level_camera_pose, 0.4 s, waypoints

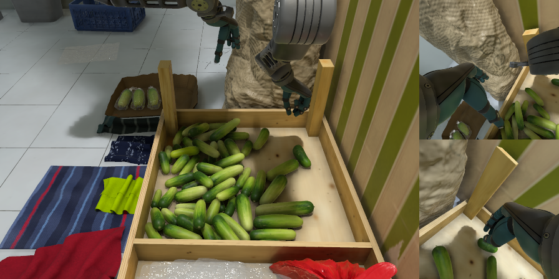R 257 615 903, -5 100 -1, 99 5 13, 6, tips 15 36 124, 24 58 125, 6 57 125, -10 40 65. L 43 429 962, 0 100 0, -54 0 -84, 96, tips 15 12 123, 21 -106 124, 4 -106 125, -13 -107 122. Base. Camera 790, -2 63 78, 100 3 0
R564654476495600499599505513006t500500500i500500500m500500500r500500500 L511607491500600500446500416096t500500500i500500500m500500500r500500500 B500500500

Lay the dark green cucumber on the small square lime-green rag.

R564654475495600499599505513009t500494500i500505500m500507500r500500501
